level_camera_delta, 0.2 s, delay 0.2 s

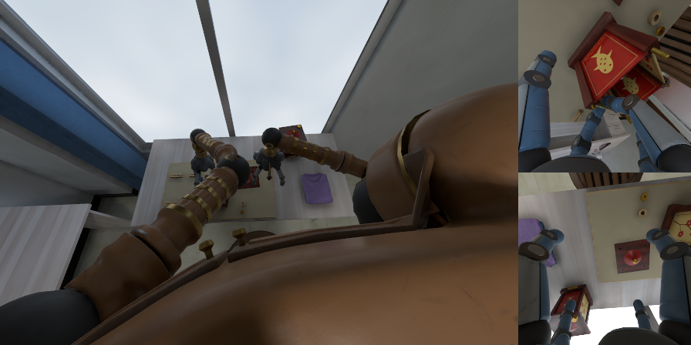R 49 838 420, 0 100 0, -67 0 74, 192, tips 0 -105 179, 107 0 179, 0 107 179, -107 0 179. L -316 939 395, -6 87 -48, 98 -2 -17, 0, tips 0 8 178, 118 0 177, 0 -9 179, -115 0 177. Camera 1846, 0 90 44, 100 0 0

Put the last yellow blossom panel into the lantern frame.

R488508507500507500470t500511500i479500500m500481500r519500500 L499496500500500500503t500503499i500500500m500497499r500500500
